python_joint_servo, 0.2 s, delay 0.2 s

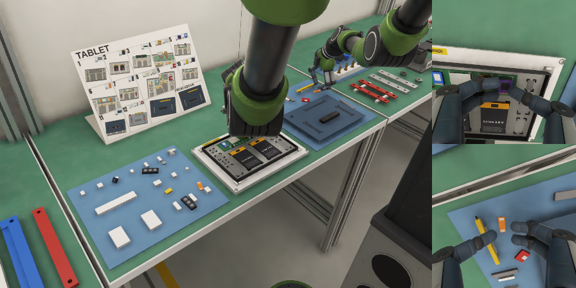R joints 39 21 56 25 -43 140, 537 -545 25, -1 0 -100, -98 20 1, 20, tips 0 -19 130, 12 18 131, -12 18 131. L joints -36 18 60 38 -58 111, 474 -132 27, 0 0 -100, 0 -100 0, 12, tips 0 15 129, 12 -14 130, -12 -14 131. Torso joints 814. Base. Camera -180 516 722, 61 -47 -64, -60 -80 2
right.servo_j([0.673, 0.369, 0.970, 0.434, -0.750, 2.443])
right.gripper.move(0.020)
right.move_thumb(0.000, -0.019, 0.130)
right.move_index(0.012, 0.018, 0.131)
right.move_middle(-0.012, 0.018, 0.131)
left.servo_j([-0.621, 0.320, 1.044, 0.664, -1.016, 1.937])
left.gripper.move(0.012)
left.move_thumb(0.000, 0.015, 0.129)
left.move_index(0.012, -0.014, 0.130)
left.move_middle(-0.012, -0.014, 0.131)
torso.move(0.814)
base.move(0.000, 0.000, 0.000)

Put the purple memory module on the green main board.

right.servo_j([0.674, 0.369, 0.969, 0.435, -0.750, 2.442])
right.move_index(0.012, 0.018, 0.130)
right.move_middle(-0.012, 0.017, 0.131)
left.servo_j([-0.616, 0.328, 1.017, 0.676, -1.010, 1.911])
left.gripper.move(0.000)
left.move_thumb(0.000, 0.012, 0.128)
left.move_index(0.012, -0.012, 0.130)
left.move_middle(-0.012, -0.012, 0.130)
